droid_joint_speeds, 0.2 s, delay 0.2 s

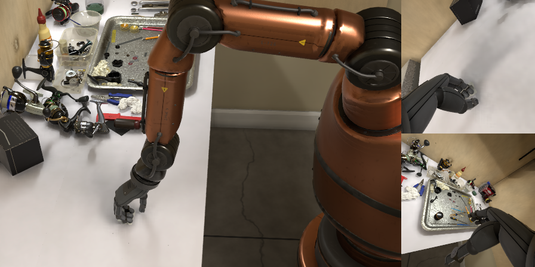R joints -44 69 -32 84 -35 11 63, 590 64 224, 0 0 -100, 100 0 0, 81, tips 13 -10 103, 18 89 104, 3 90 105, -11 90 102. L joints 40 60 -18 100 -8 -17 18, 343 498 15, -8 -23 -97, -56 -79 24, 12, tips 14 -32 104, 17 -55 105, 3 -58 104, -11 -60 102. Torso joints 216. Camera -431 1002 1038, 56 -50 -66, -67 -74 0

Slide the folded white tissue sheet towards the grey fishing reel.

[0.00, 0.00, 0.00, 0.00, 0.00, 0.00, 0.00, 0.00, 0.000, 0.000, 0.000, 0.000, 0.000, 0.000, 0.000, 0.000, 0.000, 0.000, 0.000, 0.000, 0.04, 0.03, 0.04, -0.18, -0.02, 0.14, 0.00, 0.79, 0.000, 0.000, 0.000, 0.000, 0.000, 0.000, 0.000, 0.000, 0.000, 0.000, 0.000, 0.000, 0.000]
